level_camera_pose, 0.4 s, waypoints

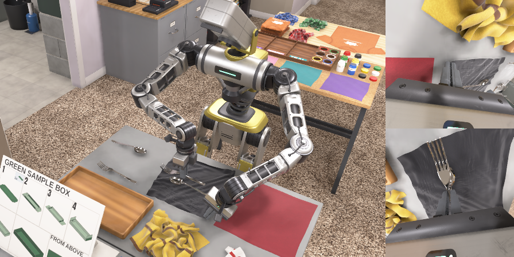R 17 1065 1140, 0 100 0, 44 0 90, 7. L 110 1111 975, -36 91 22, -78 -42 46, 2. Base. Camera 1952, 3 59 80, 100 -5 0
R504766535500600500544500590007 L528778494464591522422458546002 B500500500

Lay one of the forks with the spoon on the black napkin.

R508773533500600500545500589000 L528778494464591522422458546000
